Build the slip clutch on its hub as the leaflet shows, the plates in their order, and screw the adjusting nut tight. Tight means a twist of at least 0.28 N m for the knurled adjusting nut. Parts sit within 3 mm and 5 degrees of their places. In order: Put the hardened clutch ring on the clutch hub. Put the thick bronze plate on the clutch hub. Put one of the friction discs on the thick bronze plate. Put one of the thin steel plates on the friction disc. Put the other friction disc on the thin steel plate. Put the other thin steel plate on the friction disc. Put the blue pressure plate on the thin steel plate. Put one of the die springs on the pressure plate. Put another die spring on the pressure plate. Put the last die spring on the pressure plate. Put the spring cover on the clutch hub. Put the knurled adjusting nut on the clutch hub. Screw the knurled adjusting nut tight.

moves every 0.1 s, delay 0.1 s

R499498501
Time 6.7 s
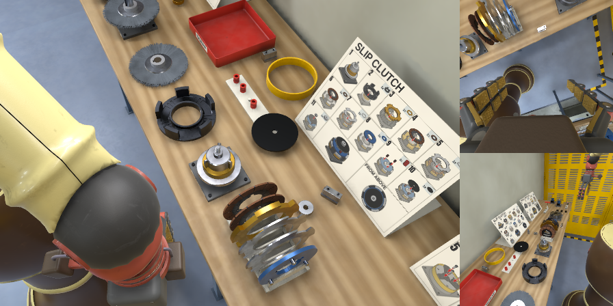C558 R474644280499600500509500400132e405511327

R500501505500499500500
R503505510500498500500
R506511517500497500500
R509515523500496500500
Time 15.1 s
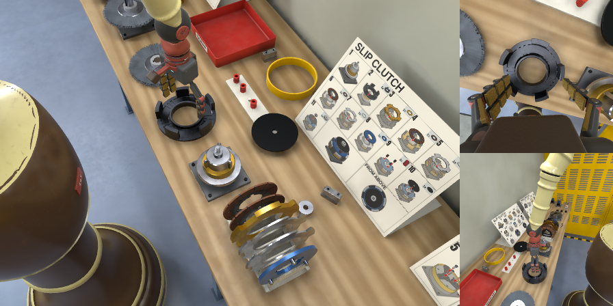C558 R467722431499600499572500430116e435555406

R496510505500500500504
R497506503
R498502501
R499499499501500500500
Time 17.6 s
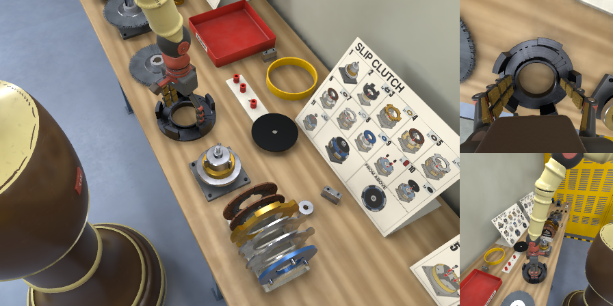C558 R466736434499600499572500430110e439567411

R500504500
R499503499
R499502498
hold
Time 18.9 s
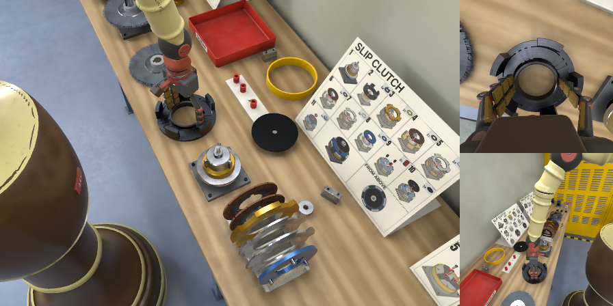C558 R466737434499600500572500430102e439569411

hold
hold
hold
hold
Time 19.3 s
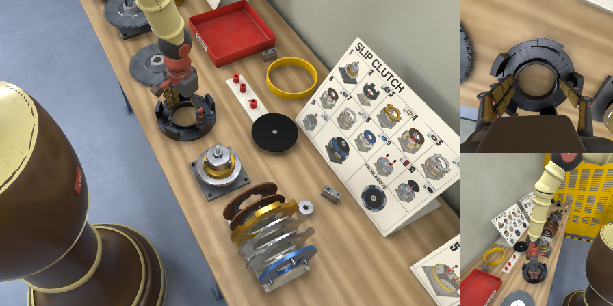C558 R466737434499600500572500430102e439569411

hold
hold
hold
hold
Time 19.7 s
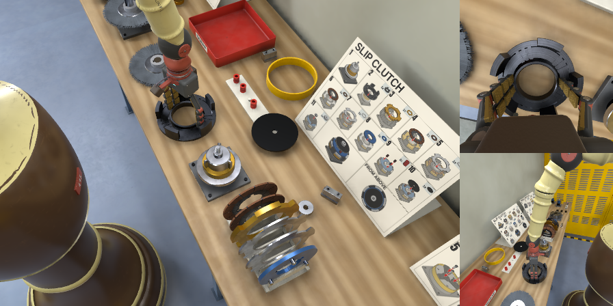C558 R466737434499600500572500430102e439569411

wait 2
R499500499
R499497499
R499493499
R499487499
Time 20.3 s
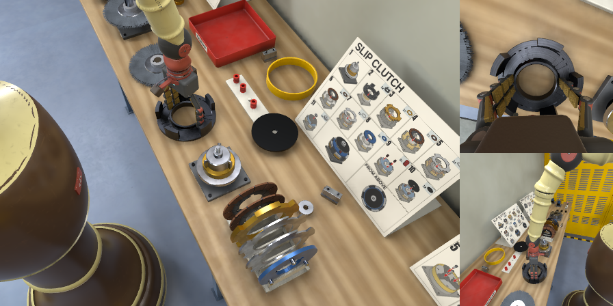C558 R466737434499600499572500430102e439568411

R499482499
R500476500
R500475499
R500470497
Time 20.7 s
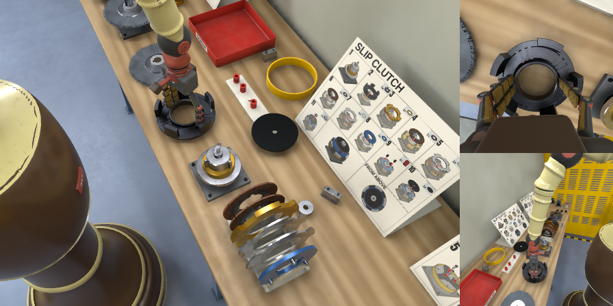C558 R466732434499600500572500430102e437563410

R501473497
R502478499
R500486499
R501488500
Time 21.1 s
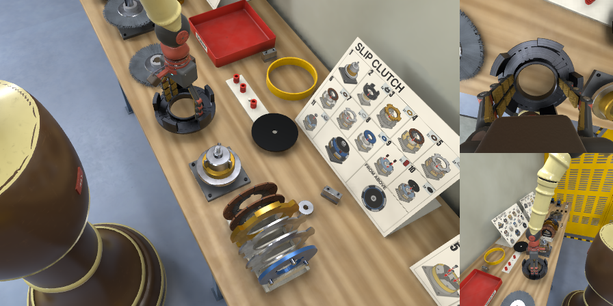C558 R466725433499600499572500430102e436558408

hold
hold
hold
hold
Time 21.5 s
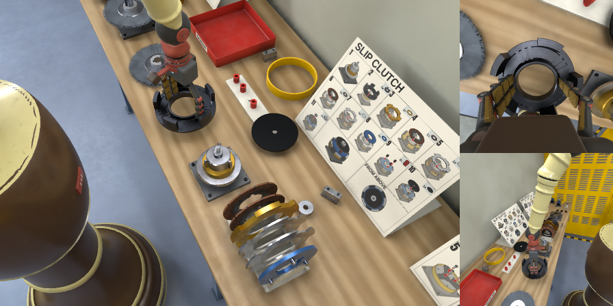C558 R467725433499600499572500430102e436557408

R499492499
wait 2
R500487499
R500482498
R501476497
R500474496
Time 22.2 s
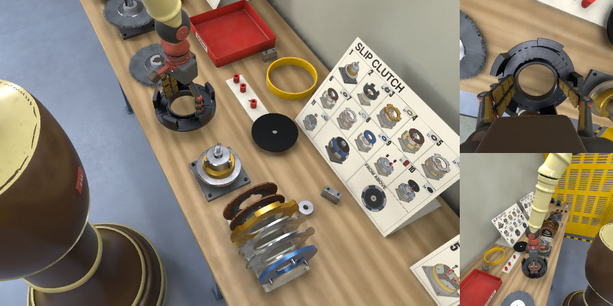C558 R467721433499600500572500430102e435554406

R501470495
R502469494
R502471492
R503474491
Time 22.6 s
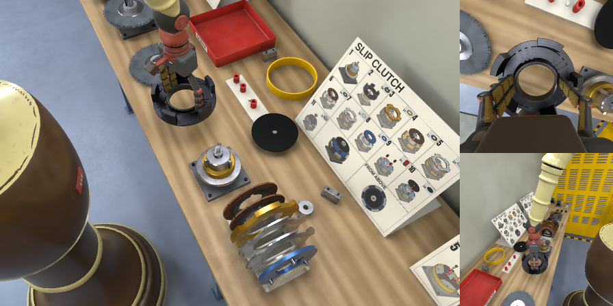C558 R468712431499600500572500430102e432546402

R504477489
R505478489
R506480487
R507481484
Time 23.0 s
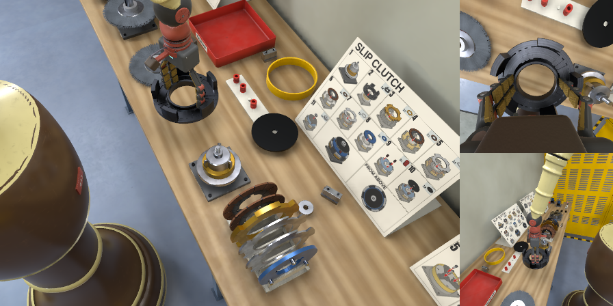C558 R469705426499600500572500430102e431541397

R510481482
R511481479
R511482478
R510484476
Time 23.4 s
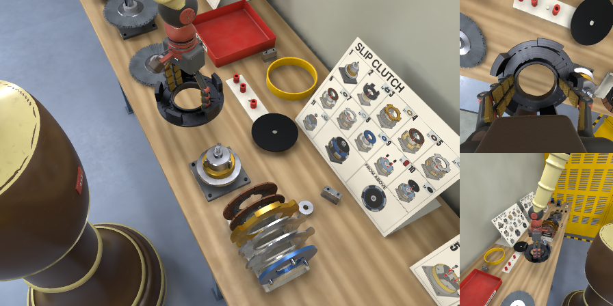C558 R474701420499600500572501430102e431538392

R511486476
R511488477
R510490478
R510492477
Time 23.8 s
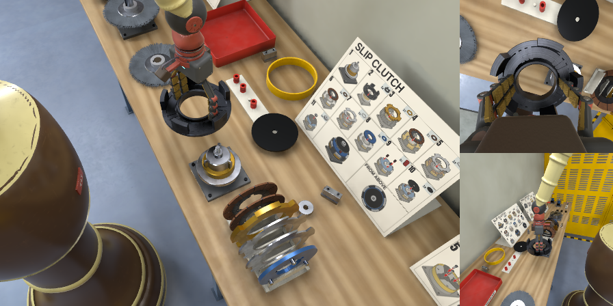C558 R478698410499600500572501430102e433536385

R512493476
R512494474
R513494474
R512493474
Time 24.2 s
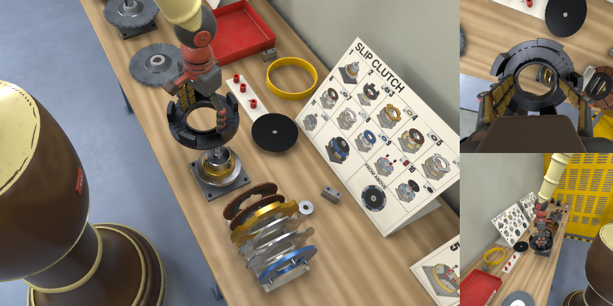C558 R483698400499600500572501431102e436536380

R511493476
R510493478
R508494482
R506495486
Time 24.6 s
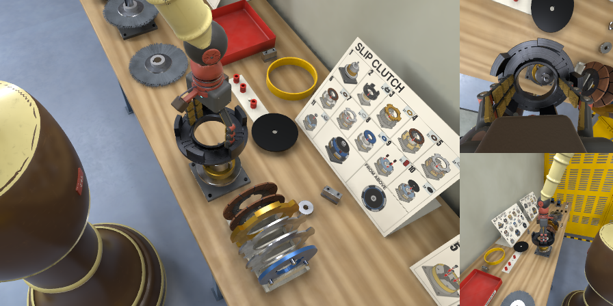C558 R489698388499600500572501430102e439537373

R504500491
R502504494
R501509496
R501510498
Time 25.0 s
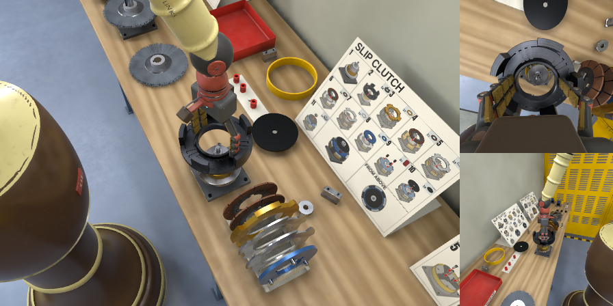C558 R491702385499600499572500430102e442541372

R500508498
R498503498
R499497499
hold
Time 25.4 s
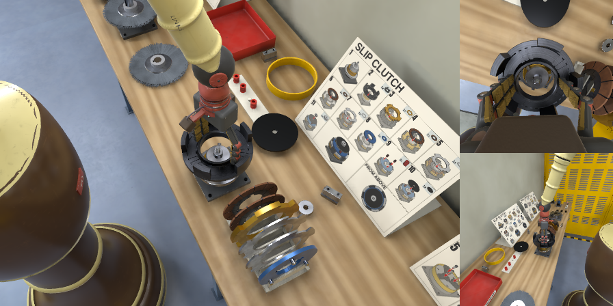C558 R491708384499600499572500430102e445544372

hold
hold
hold
R499493499
R499494498
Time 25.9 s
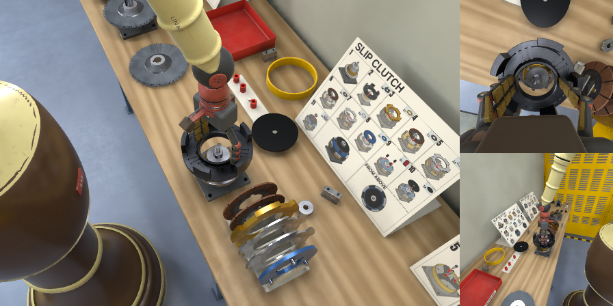C558 R491708385499600499572500430102e445544372

R499496498
R499497498
R499498498
R499498498
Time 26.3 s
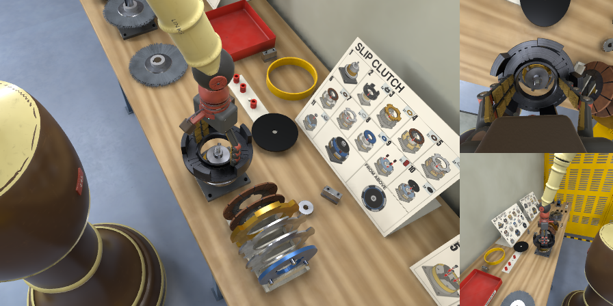C558 R491710384499600500572500430102e446546372

R499498499
R500498499
R499498499
R499498499
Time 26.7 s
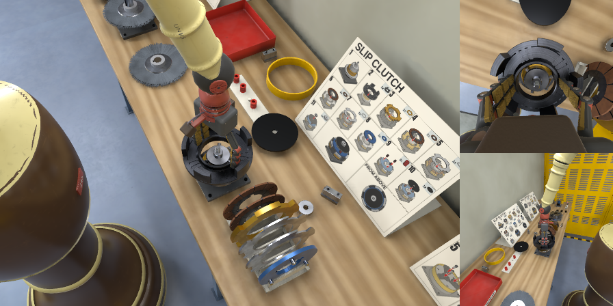C558 R491712384499600499572500430102e447548373

R499497499
R500497499
R500498499
R499498499
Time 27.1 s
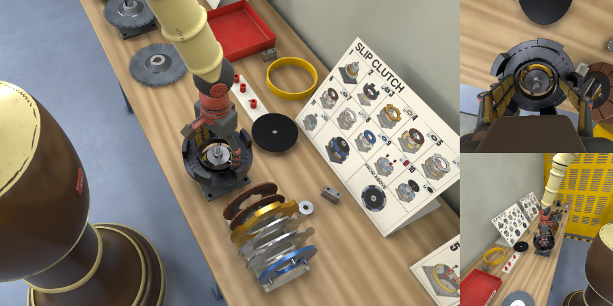C558 R491714384499600499572500430102e448549373

R499498499
R499499499
R499499499
R499498498
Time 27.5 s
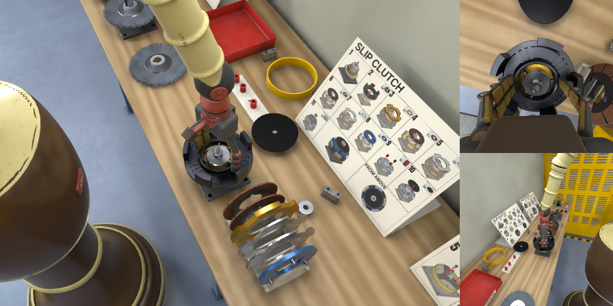C558 R492718384499600499572500430102e450552373

R499497498
R499498499
R499498499
R499498499
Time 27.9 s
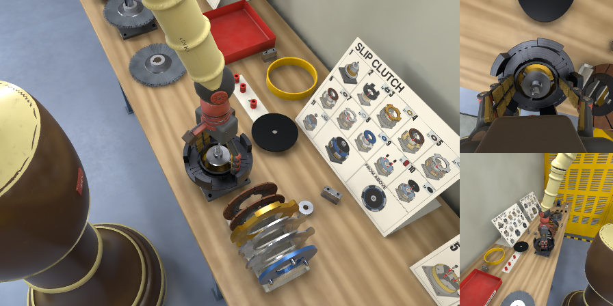C558 R491720384499600500572500430102e451554373

R499498499
R499498499
R500497499
R499497499
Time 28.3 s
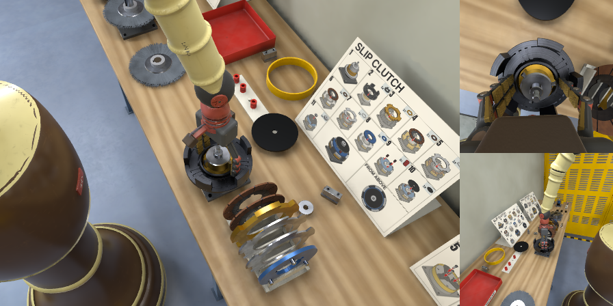C558 R492722384499600499572500430102e452556374

R499498498
R499498498
R499498499
R499492499
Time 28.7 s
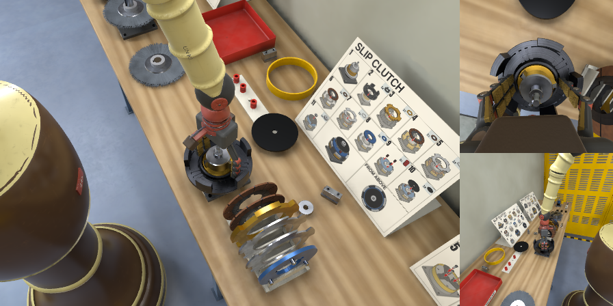C558 R491724384499600499572500430102e453557374

hold
hold
hold
hold
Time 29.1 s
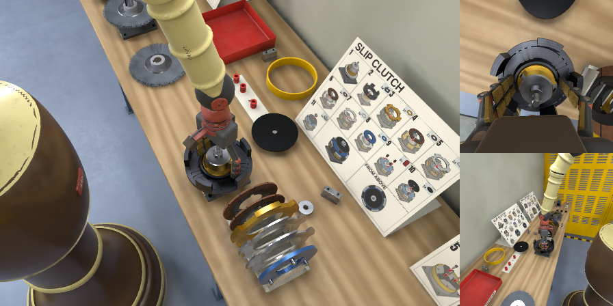C558 R491724384499600499572500430102e453557374

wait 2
R499493498
R499494499
R499495499
R499496499
R499497499
R499498499
